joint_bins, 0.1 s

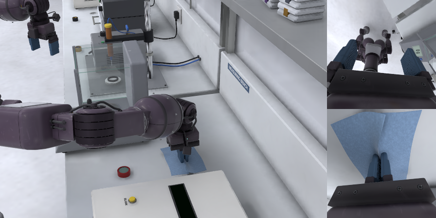R joints -45 99 61 88 104 -71 -53, 556 -665 13, 0 0 -100, -75 66 0, 4. L joints 142 50 -72 103 -67 98 -92, 609 -17 248, 0 0 -100, 0 -100 0, 94. Torso joints 87. Camera -425 -1256 847, 72 49 -49, 55 -84 -3

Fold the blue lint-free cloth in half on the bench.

130 127 131 128 127 123 128 17 128 128 128 128 128 128 128 255 128
